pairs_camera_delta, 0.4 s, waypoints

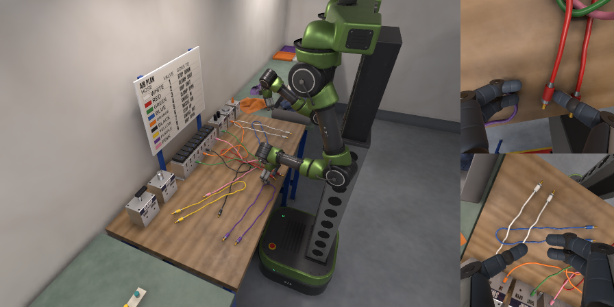R 234 -277 1579, 20 75 63, 19 60 -78, 26, tips 0 -22 129, 12 21 130, -12 21 130. L 213 135 1376, 2 78 62, 68 -47 56, 45, tips 0 31 129, 12 -30 131, -12 -33 130. Base. Camera 969, -3 -78 -62

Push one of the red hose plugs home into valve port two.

R: position x=+0 y=+0 z=+0 thumb thumb_x=+0 thumb_y=+0 thumb_z=+0 index index_x=+0 index_y=+0 index_z=+0 middle middle_x=+0 middle_y=+0 middle_z=+0 | L: position x=-1 y=-3 z=-4 rotation rx=-0.1 ry=+0.0 rz=+0.0 grip=-1 thumb thumb_x=+0 thumb_y=+0 thumb_z=+0 index index_x=+0 index_y=-1 index_z=+0 middle middle_x=+0 middle_y=+2 middle_z=+0 | base forward=+0 left=+0 turn_left=+0.0
